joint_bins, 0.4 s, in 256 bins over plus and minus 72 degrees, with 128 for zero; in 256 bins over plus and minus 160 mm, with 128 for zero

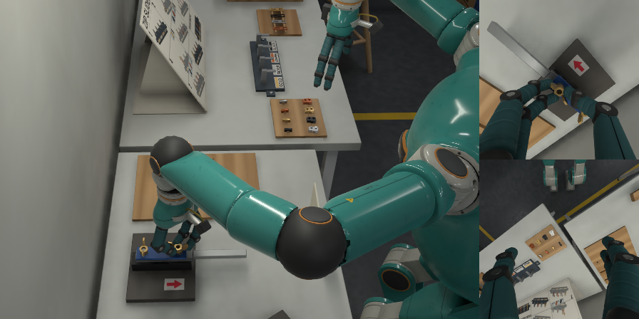R joints 126 50 -50 113 116 -111 10, 368 -53 242, 0 0 -100, 0 100 0, 126, tips 0 -75 146, 12 74 147, -12 74 147. L joints 139 100 -117 102 -75 77 96, 480 426 73, 0 0 -100, 32 95 0, 10, tips 0 15 144, 12 -17 146, -12 -7 146. Torso joints 363. Camera 79 996 971, 32 -65 -69, -88 -47 3

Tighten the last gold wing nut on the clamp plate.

128 128 128 128 128 128 128 255 128 128 128 128 128 128 128 128 128 129 128 127 127 129 128 53 0 128 128 128 128 128 128 128 128 128 128
